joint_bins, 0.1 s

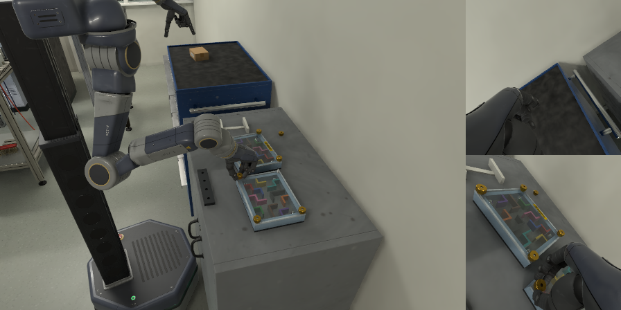R joints -48 -21 87 114 47 -83 -40, 343 -368 51, 0 0 -100, 98 21 0, 12, tips 14 32 124, 24 59 125, 6 59 125, -10 42 56, -22 42 51. L joints 87 93 -65 122 87 -77 30, 402 291 302, 0 0 -100, -99 12 0, 71, tips 15 12 123, 15 -104 124, 6 -44 74, -10 -41 66, -21 -39 60. Torso joints 690. Base. Camera 17 -979 643, 36 72 -60, 90 -45 0

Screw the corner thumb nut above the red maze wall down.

148 131 106 134 112 135 147 0 128 128 128 128 128 128 128 128 128 128 128 128 128 128 128 128 128 128 128 128 128 128 189 128 128 128 128 128 128 128 128 128 128 128 128 128 128 128 128 128 128 128
